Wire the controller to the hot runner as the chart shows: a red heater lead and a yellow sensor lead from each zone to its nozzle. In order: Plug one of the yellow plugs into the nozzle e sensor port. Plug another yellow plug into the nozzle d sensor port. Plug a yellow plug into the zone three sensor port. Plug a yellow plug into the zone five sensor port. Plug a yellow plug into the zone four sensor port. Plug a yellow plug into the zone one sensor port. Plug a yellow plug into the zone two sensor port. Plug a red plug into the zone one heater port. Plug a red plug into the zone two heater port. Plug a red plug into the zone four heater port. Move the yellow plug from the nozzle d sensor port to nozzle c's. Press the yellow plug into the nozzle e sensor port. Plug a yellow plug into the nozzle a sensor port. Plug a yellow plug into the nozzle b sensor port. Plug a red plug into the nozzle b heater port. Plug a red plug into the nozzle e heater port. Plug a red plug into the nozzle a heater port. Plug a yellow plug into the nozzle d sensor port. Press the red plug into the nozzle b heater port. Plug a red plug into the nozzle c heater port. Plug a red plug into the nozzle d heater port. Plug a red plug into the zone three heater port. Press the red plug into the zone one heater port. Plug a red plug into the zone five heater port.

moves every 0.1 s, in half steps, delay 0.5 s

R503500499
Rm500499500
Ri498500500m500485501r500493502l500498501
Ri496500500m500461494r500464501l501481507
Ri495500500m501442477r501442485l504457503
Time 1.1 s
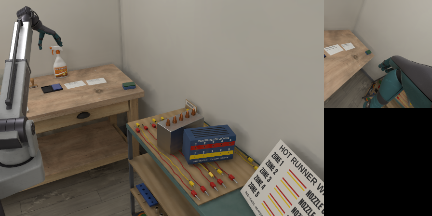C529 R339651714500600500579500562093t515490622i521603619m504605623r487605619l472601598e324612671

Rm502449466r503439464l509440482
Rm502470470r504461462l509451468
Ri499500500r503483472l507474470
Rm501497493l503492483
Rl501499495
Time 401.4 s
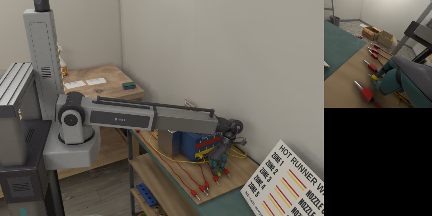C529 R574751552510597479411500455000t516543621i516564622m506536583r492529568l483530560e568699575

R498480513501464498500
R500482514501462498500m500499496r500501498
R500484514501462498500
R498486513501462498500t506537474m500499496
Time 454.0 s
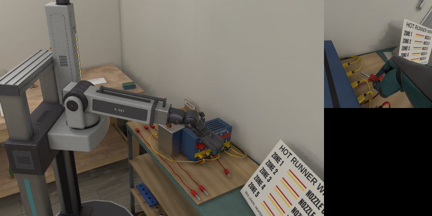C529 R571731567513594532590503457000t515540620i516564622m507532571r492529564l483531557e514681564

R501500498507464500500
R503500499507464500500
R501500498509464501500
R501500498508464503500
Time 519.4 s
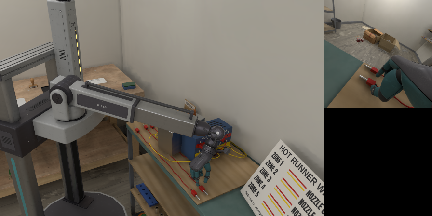C529 R550746527511597480413500451011t515527622i515569623m506536587r491531579l482532570e543694560

R498510499
R499510497
R501510498502498501500
R501508498
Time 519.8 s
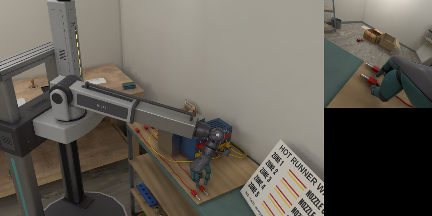C529 R550749527511597480413500451011t515527622i515569623m506536587r491531579l482532570e543696560

hold
hold
hold
hold
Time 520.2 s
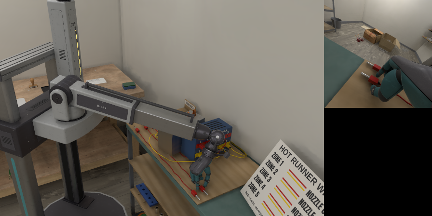C529 R550751527511597480413500451011t515527622i515569623m506536587r491531579l482532570e543698560

Rt500502500i500496499
Rt500504500i500494499
Rt500504500
Rt500504500i500500501
Rt500504500
Ri500501500
Rt500504500i500497499
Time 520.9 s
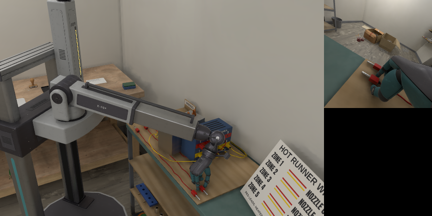C529 R550752527511598481413500451010t515527622i515568623m506536587r491531579l482532570e544699559

Rt500504501i500498500
Rt500504500i500501500
Rt501511496i501493499m500500498r500500498l500501500
Rt504526486i505475491m500498496r500499496l501500497
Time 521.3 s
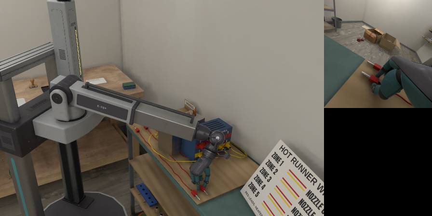C529 R550752527511598481413500451003t515533622i515565623m506536587r491531579l482532570e544699559

Rt506537476i508460480m500498496l501499496
Ri504459478m500498496r500499496l502499496
Rt511535477i498462479m501498496r500499496l502499496
Ri504465480m501498496r500499496l501500496
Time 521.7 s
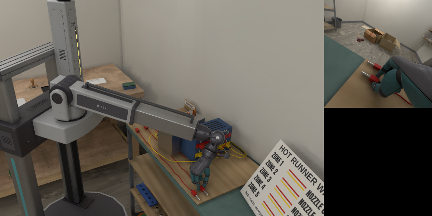C529 R550752527511598481413500451000t515536622i515565623m506536587r491531579l482532570e544699559

Rt518536476i505467482m501499496r500499496l501499496
Rt519537475m500499496r500499496l501499496
Rt513524488i503479491m500499498r500500498l500500499
Rt502504499i500496499m500500501r500500501l500501502
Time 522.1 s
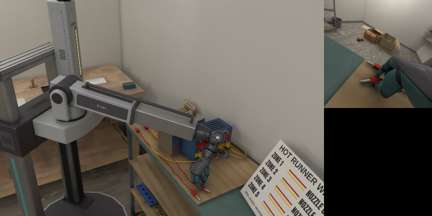C529 R550752527511598481413500451000t507541619i519557621m506536583r491530575l483531565e544699560

Rt500499500i501499500r500501502l500500502
Rt501500500i501500500l500500502
Rt501500500i501500500m500500501r500500501
Rt501500500
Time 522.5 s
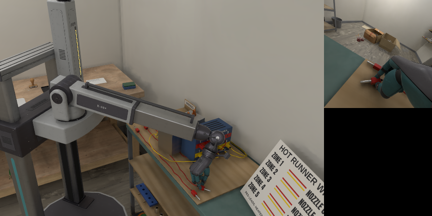C529 R550752527511598481413500451000t506541619i518557621m506536580r492529570l484530560e544699559

Rt501497500i501503500
Rt505490501i499511501m500500503r500501502l500500503
Rt508486501i497515501m500500504r500501503l499501505
Rt507490502i497511501m500500504r500501503l499501505
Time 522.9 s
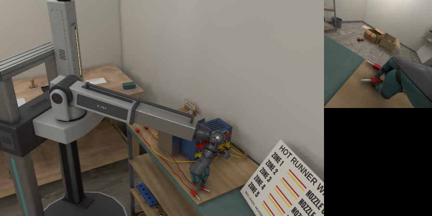C529 R550752527511598481413500451000t505538620i518559622m506536581r492530572l483530562e544699559

Rr500501503l499501504
Rt502500501i499500500m500501502
Rl500501502
Rt502501500i500498500l500501502
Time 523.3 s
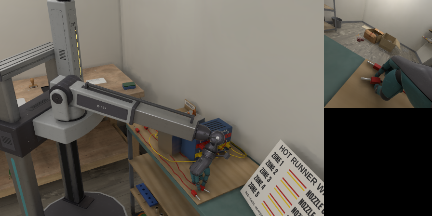C529 R550752527511598481413500451004t508532620i518566622m506536583r492530574l483530564e544699559

Ri500498500l500501502
Rt501500500i500497500
hold
hold
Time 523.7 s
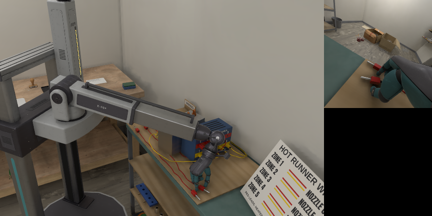C529 R550752527511598481413500451016t513524622i515574623m506536586r492531577l482531568e544699559

hold
R498500499500492500500
R497500498500482500500
R497498498500480500500
R498498496501478498500
R498500496501478498500
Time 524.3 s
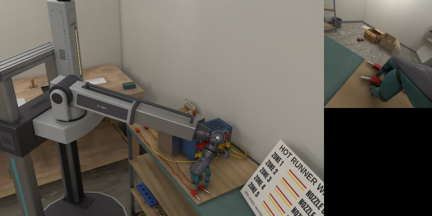C529 R550752527511598481413500451014t515525622i515570623m506537587r492531578l482532570e544699559

R498500496498480499500
R498500496498480499500
R497500498500480500500
R497500498500488500500
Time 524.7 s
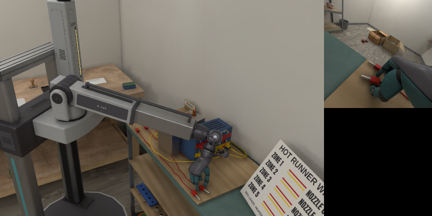C529 R550752527513598482419500442013t515525622i515570623m506537587r492531578l482532570e540699561

hold
R501500498
R501500498
Rt500502500i500498500
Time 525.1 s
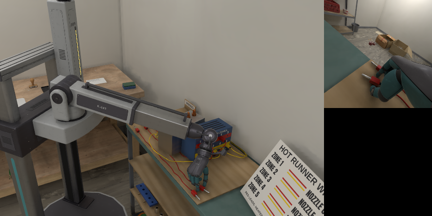C529 R550752526516597484429500430013t515525622i515570623m506537587r492531578l482532570e535699562

Rt500505500i500495500
Ri500495500
Rt500505500i501494499
Rt500505500i501495499
hold
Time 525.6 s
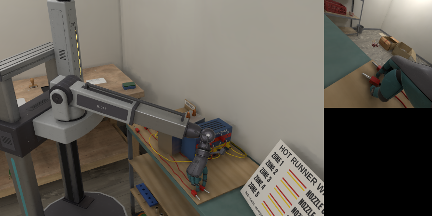C529 R550752526517597485433500426013t515525622i515570623m506537587r492531578l482532570e533699563

Rt500505500i500502501
Rt500501500i499507501
Rt501516493i501489497m500499498r500499498l501500499
Rt504532483i505468488m500498496r500499496l501499496
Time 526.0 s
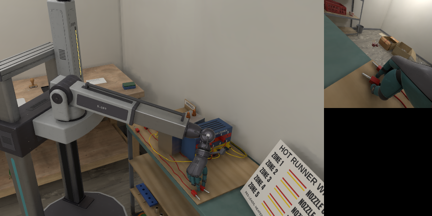C529 R549752526517597485433500426006t515530622i515565623m506537587r492531578l482532570e533699563

Rt507540474i509457479m500498496
Rt506538476m500498496r500499496l502499496
Ri508459479m500498496r500499496l502500496
Rm500498496r500499496l501500496
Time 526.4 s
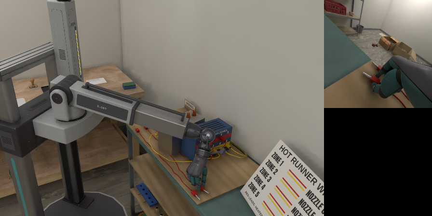C529 R549752526517597485433500426002t515534622i516564622m506537587r492531578l482532570e533699563

Rm500499496r500499496l501499496
Rm500499496r500499496l500499496
Rt507536476m501499496r500499496l500500496
R499498497m501499496r500499496
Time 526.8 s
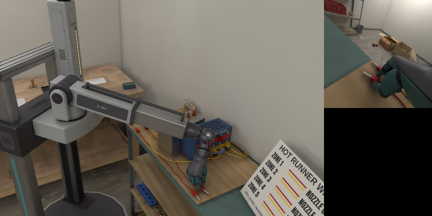C529 R549752526517597485433500426000t515539620i516563622m506535583r492530575l483531566e533699563

R499490497500508500500m500499496r500499496
R498480499500516500500m500499496r500500496l500500499
R498472499500524500500m500499496
R495470497500530500500
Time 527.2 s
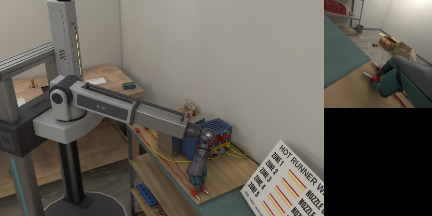C529 R549752526517597485433500426000t515539620i516563622m506533579r492529570l484530561e533699563

R488472492498532499500t507536477m500500497r500501498
R476478489500532500500
R455482481500532500500
R436484473500532500500
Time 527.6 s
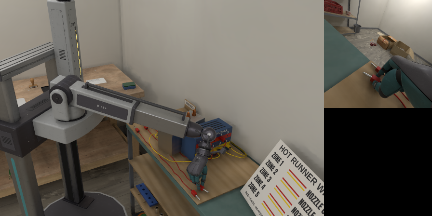C529 R549749526516597484428500430000t515539620i516563622m507532574r492528566l483531557e535697562

R425488471502534501500
R426494474502534501500
R422500479499534502500
R420502487499532502500
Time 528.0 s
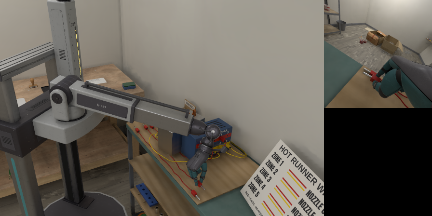C529 R546743525512597480414500449000t515539620i516563622m507532570r492529565l483531557e538692559

R420504494502532501500
R417506497502534501500
R420506504502532501500
R420508508501528503500
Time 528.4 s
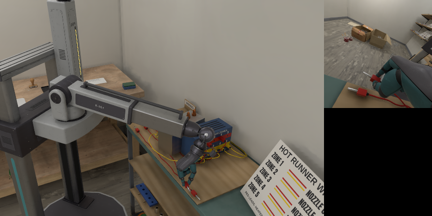C529 R531741520507597478404501472000t515539620i516563622m507532570r492529564l483531557e529689550

R421514514499526502500
R423516518500526500500
R437514518502520501500
R458512512502514501500
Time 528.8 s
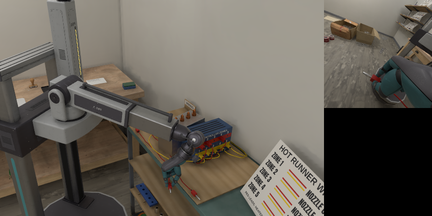C529 R515741518502597477400501493000t515539620i516563622m507532570r492529564l483531557e517690545

R479508505
R494502501
hold
hold
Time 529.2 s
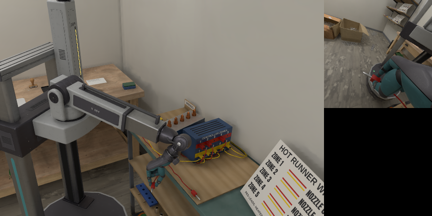C529 R495744522497597476402501517000t515539620i516563622m507532570r492529564l483531557e503692543

hold
hold
hold
hold
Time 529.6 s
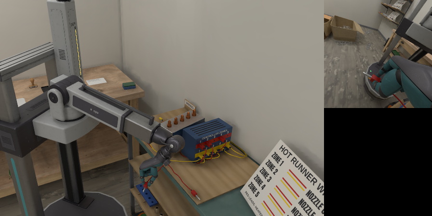C529 R489745524495597477403501523000t515539620i516563622m507532570r492529564l483531557e498693544

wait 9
R499500497
R498500496
R494500494
R494500494
R494500494t508535477i509458478
R494502494
R494502494
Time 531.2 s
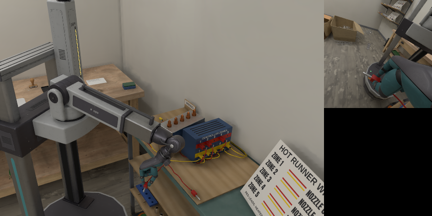C529 R489746524495597477403500523000t515539620i516563622m507532570r492529564l483531557e498693543

R494500494
R494500494
R493500493
R493500493
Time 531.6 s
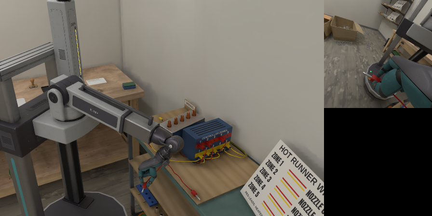C529 R488745523495597477403500523000t516539620i516563622m507532570r492529564l483531557e497693543

R494500491
R494500491
R494500491
R494500491
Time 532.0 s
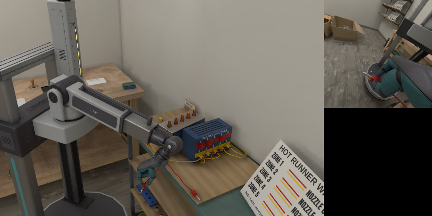C529 R487746522495597477403500523000t516539620i516563622m507532570r492529564l483531557e496693542

R494500491
R501500498
R504500498
hold
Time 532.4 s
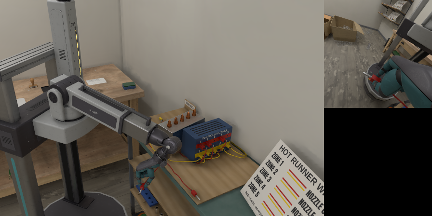C529 R485746521495597477403500523000t515539620i516563622m507532570r492529564l483531557e495693542

hold
hold
hold
hold
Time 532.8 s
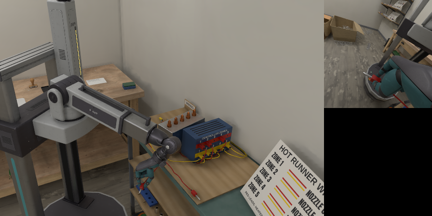C529 R485746522495597477403500523000t515539620i516563622m507532570r492529564l483531557e494693542

hold
R499500494
R496500492
R494500491
R494500491
R492498490t508535478
R492498490
R494500491
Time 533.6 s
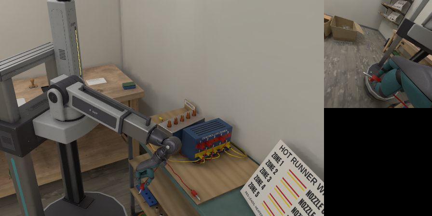C529 R485746521495597477403500523000t515539620i516563622m507532570r492529564l483531557e494693542

R497500491
hold
hold
R497500493
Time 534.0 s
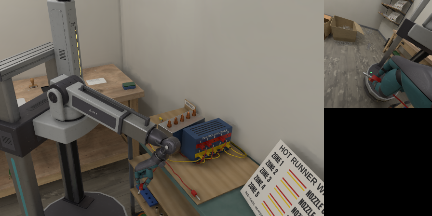C529 R484746521495597477403500523000t515539620i516563622m507532570r492529564l483531557e493693541

hold
hold
hold
hold
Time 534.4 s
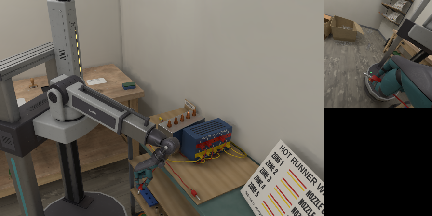C529 R483746520495597477403500523000t515539620i516563622m507532570r492529564l483531557e493693541

hold
hold
hold
hold
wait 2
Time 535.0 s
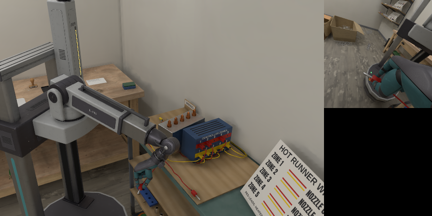C529 R483746520495597477403500523000t515539620i516563622m507532570r492529564l483531557e493693541

hold
hold
hold
hold
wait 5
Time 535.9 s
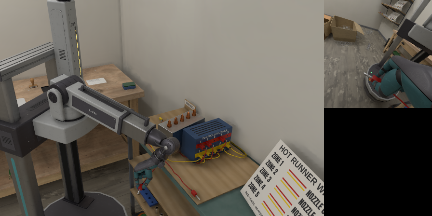C529 R483746520495597477403500523000t515539620i516563622m507532570r492529564l483531557e493693541

hold
hold
hold
hold
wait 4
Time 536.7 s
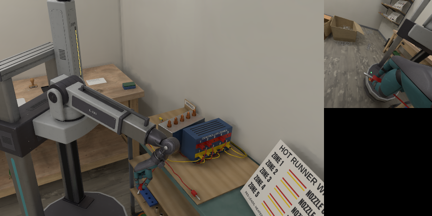C529 R483746520495597477403500523000t516539621i516563622m507532570r492529564l483531557e493693541

hold
hold
Rt507535479i509458478
hold
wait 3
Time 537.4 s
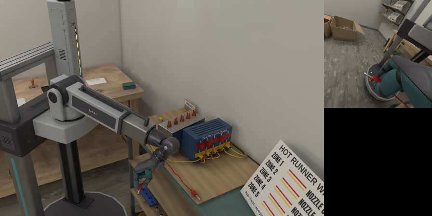C529 R483746520495597477403500523000t516539621i516563622m507532570r492529564l483531557e493693541

hold
hold
hold
hold
hold
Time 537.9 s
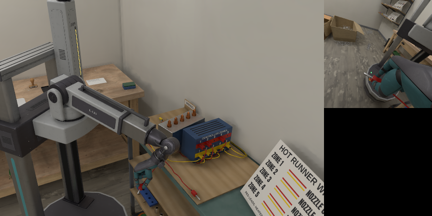C529 R483746520495597477403500523000t516539621i516563622m507532570r492529564l483531557e493693541

hold
hold
hold
hold
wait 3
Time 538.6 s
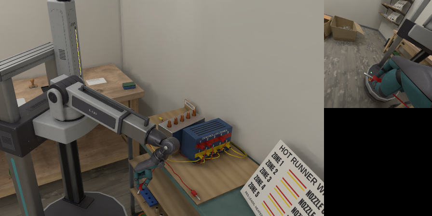C529 R483746520495597477403500523000t516539621i516563622m507532570r492529564l483531557e493693541

hold
hold
hold
hold
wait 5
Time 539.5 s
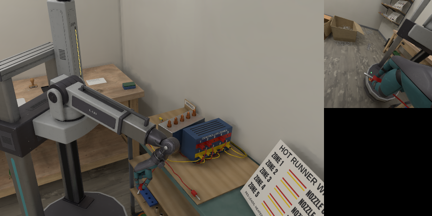C529 R483746520495597477403500523000t516539621i516563622m507532570r492529564l483531557e493693541

hold
hold
Rt505535479
hold
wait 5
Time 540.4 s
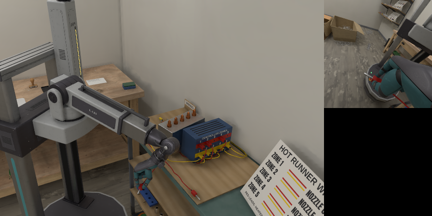C529 R483746520495597477403500523000t516539621i516563622m507532570r492529564l483531557e493693541

hold
hold
hold
hold
hold
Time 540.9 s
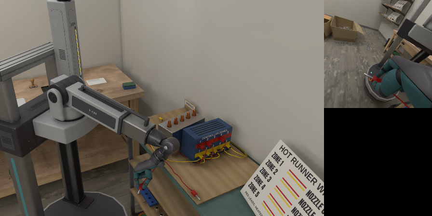C529 R483746520495597477403500523000t516539621i516563622m507532570r492529564l483531557e493693541

R495500497
R492500497
R491498496
R492498494
R490500493
R489502495
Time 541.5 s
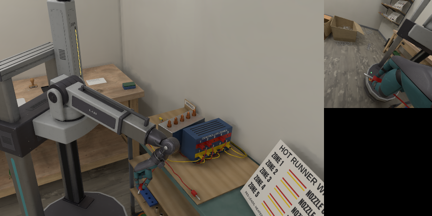C529 R483746520495597477403500523000t515539621i516563622m507532570r492529564l483531557e493693541

R489500495
R490500493
R490500493
R490500493
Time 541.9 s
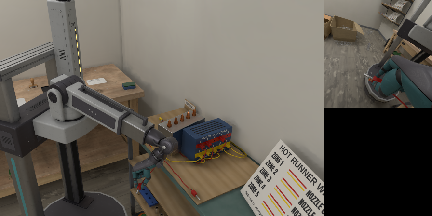C529 R482745520495597477403500523000t515539621i516563622m507532570r492529564l483531557e491693541

R488500492t509535478
R488500492
R488498492
R503500495
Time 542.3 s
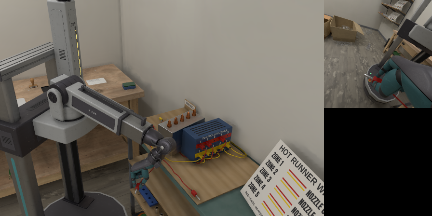C529 R479746520495597477403500523000t514538621i516563622m507532570r492529564l483531557e489693541

hold
hold
hold
hold
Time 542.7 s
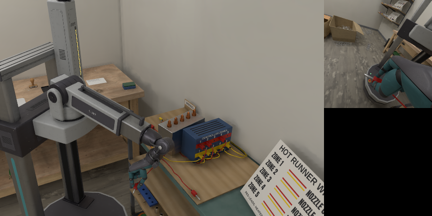C529 R477746520495597477403500524000t514538621i516562622m507532570r492529564l483531557e487693541

hold
hold
hold
hold
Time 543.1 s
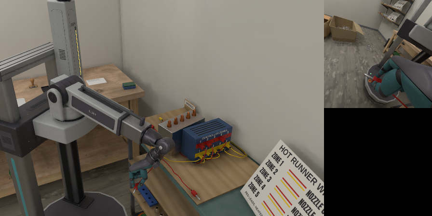C529 R478746520495597477403500523000t515538621i516562622m507532570r492529564l483531557e488693541

hold
hold
hold
hold
hold
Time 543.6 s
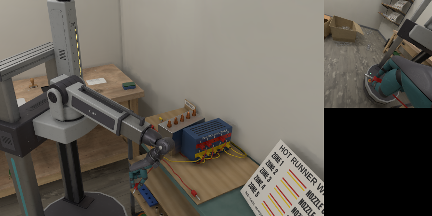C529 R478746520495597477403500523000t515538621i516562622m507532570r492529564l483531557e488693541

hold
hold
hold
hold
hold
